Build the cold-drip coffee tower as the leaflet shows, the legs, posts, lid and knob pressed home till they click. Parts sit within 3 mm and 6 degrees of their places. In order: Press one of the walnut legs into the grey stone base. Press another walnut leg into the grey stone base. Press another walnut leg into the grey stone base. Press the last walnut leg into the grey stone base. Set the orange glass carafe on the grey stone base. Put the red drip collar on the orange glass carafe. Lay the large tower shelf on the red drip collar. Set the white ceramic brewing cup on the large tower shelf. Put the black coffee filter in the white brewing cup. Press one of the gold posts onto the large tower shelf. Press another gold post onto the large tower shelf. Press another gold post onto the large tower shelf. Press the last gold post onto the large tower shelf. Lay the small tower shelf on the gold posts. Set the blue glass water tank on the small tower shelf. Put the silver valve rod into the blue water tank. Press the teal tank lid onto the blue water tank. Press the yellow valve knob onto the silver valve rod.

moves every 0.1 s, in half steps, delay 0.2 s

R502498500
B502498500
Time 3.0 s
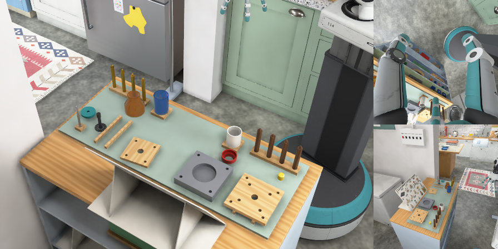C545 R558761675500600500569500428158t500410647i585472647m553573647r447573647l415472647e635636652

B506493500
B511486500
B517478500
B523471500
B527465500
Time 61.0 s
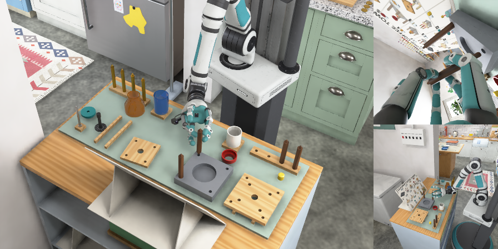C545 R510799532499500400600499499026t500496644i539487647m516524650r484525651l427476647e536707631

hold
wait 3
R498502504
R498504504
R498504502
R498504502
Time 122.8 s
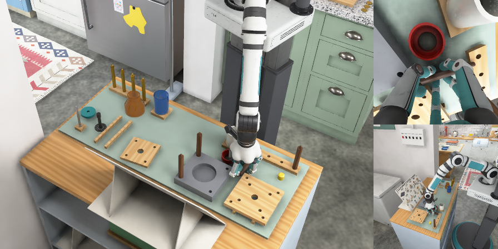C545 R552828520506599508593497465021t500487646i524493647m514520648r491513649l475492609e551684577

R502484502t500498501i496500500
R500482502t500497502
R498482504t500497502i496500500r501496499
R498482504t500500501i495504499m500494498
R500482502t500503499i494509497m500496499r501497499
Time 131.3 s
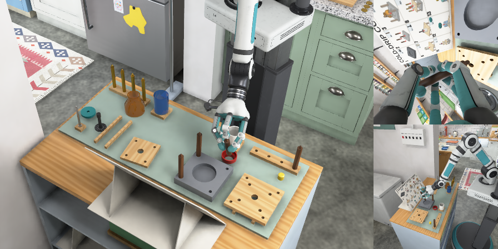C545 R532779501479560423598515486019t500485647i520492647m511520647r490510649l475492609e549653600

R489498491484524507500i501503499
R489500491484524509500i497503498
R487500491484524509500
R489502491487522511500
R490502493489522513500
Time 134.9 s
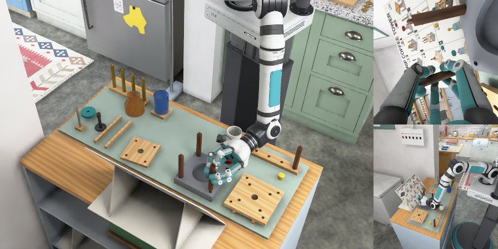C545 R520801490424524440564539434018t500485647i524494646m510521647r490508648l475492609e564694574

R498498500508500498500
R498500500508500498500
R498500500510500497500
R500500500508500498500
R500500502504500498500
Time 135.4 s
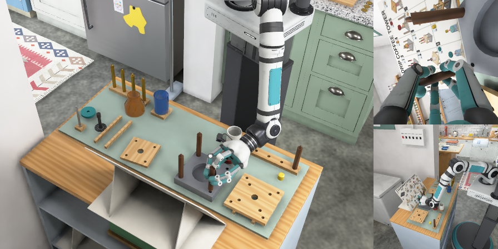C545 R520802490424531442565543438018t500485647i524494646m510521647r490508648l475492609e563692574

hold
hold
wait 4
R500500504
hold
R500500502
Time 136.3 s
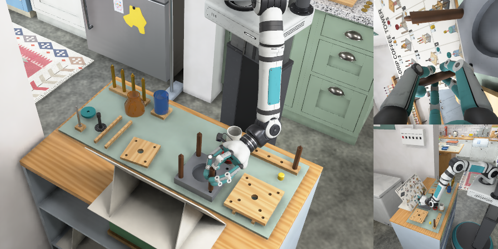C545 R520802490425534443566544439018t500485647i524494646m510521647r490508648l475492609e563692574

R498500502
R498502504
R500502504
R500502502
hold
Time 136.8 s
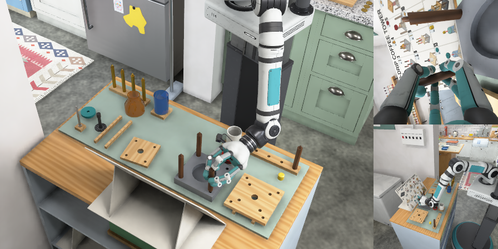C545 R520803490425534443566544439018t500485647i524494646m510521647r490508648l475492609e563692574

R500500504
R500500504
R500502504
R498502502
hold
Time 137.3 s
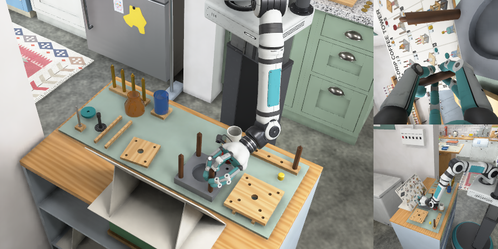C545 R520804490425534443566544439018t500485647i524494646m510521647r490508648l475492609e563693574

hold
R500498504
hold
hold
hold
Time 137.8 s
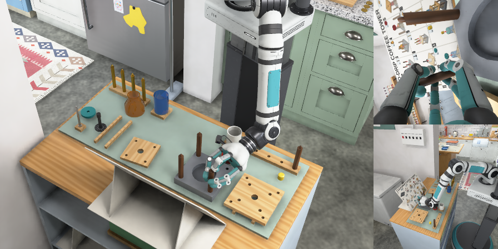C545 R520805490425534443566544439018t500485647i524494646m510521647r490508648l475492609e562694574

R500500502
R500502502
R500502502
R500500502
R500500502
R500500504
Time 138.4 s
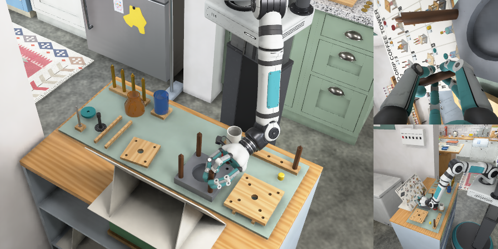C545 R520806489425534443566544439018t500485647i524494646m510521647r490508648l475492609e563695574

R500502504
hold
R500502502
R500502504
R500502504
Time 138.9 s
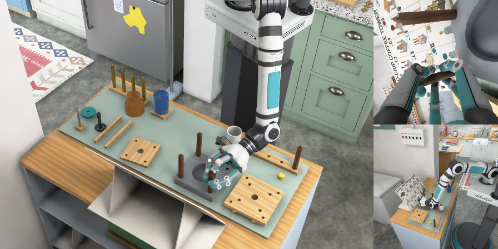C545 R520807489425534443566544439017t500485647i523494646m510520646r490508648l475492609e563695573

R500502504
Ri498499501
Rt500501499i496499500
Ri495499500
Rt500502498i496500500
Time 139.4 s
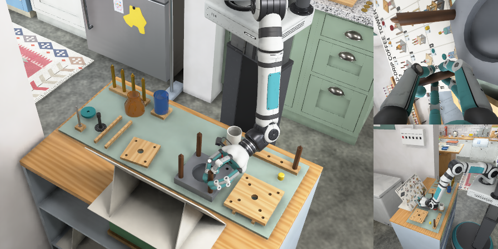C545 R520807490425534443566544439018t500485647i522493647m510520646r490508648l475492608e563696573

Rt500503498i497502500
Ri499503500
hold
hold
Rt500506500i497503500m503493500r506497497
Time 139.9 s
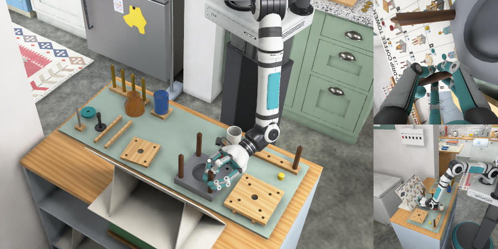C545 R520807490425534443566544439017t500486646i519492647m510520646r490508648l474492608e563696573

Rt500506499
Rt500507499r505497498
Rt500507499r506497498
Ri498503499m502494499
Rt500509497r508497496
hold
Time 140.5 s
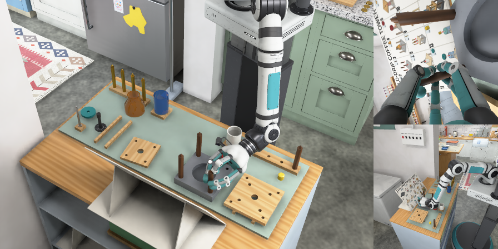C545 R520807490425534443566544439014t500487648i519493648m510519647r494507647l474492608e563696573

hold
R500500504
Rt500501498r501496498
Rt500497499r501493497
R498498502502500500500t500496499r501491496
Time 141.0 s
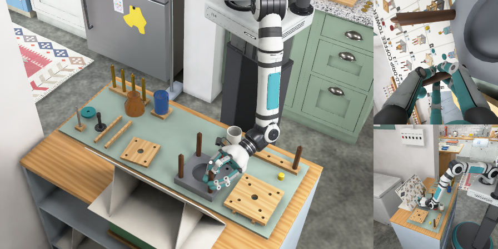C545 R520807490425533443566544439012t500489649i519493648m510519648r496508647l475493607e563696573

Rt500499498r502491495
R498498504t500504496m502495499r503492495
Rt500508496m502496499r504494495
hold
R500500504t500505500r502500499
R500502504t500506499r504500499
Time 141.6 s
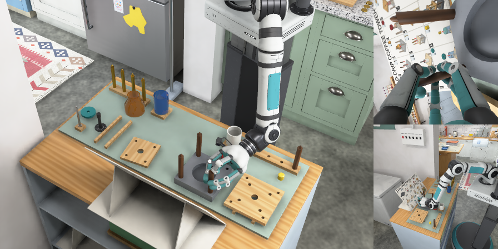C545 R520808489425534443566545439012t500487646i519493648m510518647r494505646l475492607e563696573

Rt500507499r506499498
R500504504t500508498r508498497
Rt500509497r508496496
R498504504t500510495r508495495
hold
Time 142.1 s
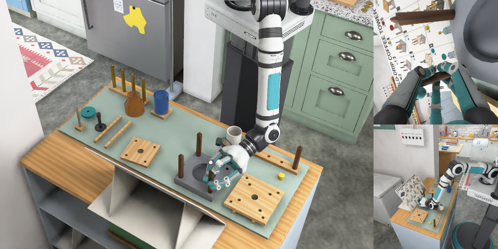C545 R520808490425533443565545439012t500488649i518493648m510518647r496507647l474492607e563697573

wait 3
R500502504
R500500504
R500498504
R500496504
R500494504
R500494504
R500494504
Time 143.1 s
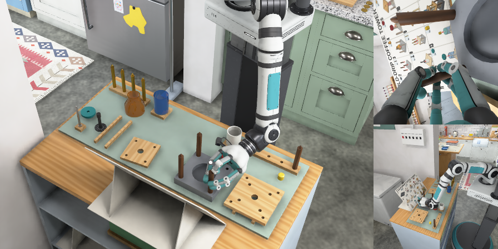C545 R520807490425534443566545439012t500489648i518494648m510519648r497508647l475493606e563696573

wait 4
Rt500495500i504499500m502503500r498503501l499500500
Rl499500500
Rt500495500m502503500r497503501l500500501
Rt500495500i504499500m503503500r497503500l501500500
Rt500495500i504499500m503502500r497503500
